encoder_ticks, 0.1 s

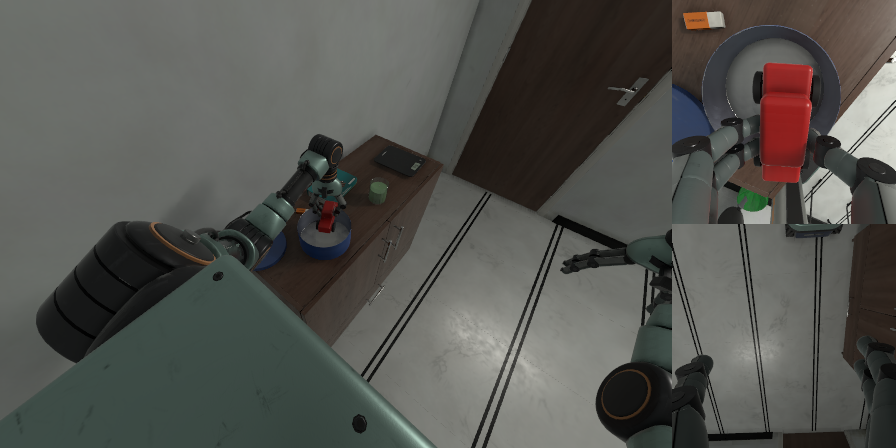R joints 57 0 59 0 -115 -90, 657 -237 302, 0 0 -100, 0 100 0, 126, tips 0 -75 146, 12 74 147, -12 74 147. L joints 23 30 82 29 -107 115, 518 432 168, -1 -1 -100, 49 -87 0, 32, tips 0 25 145, 12 -25 146, -12 -25 147. Torso joints 892. Camera 114 51 788, 48 41 -78, 65 -76 0
2694,2048,2715,2047,737,1024,126,0,-75,146,12,74,147,-12,74,147,2315,2389,2986,2380,827,3360,32,0,25,145,12,-25,146,-12,-25,147,892

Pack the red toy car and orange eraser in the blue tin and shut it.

2693,2048,2718,2048,735,1024,126,0,-75,146,12,74,147,-12,74,147,2317,2376,2955,2357,862,3357,18,0,4,138,12,-8,142,-12,-8,142,892
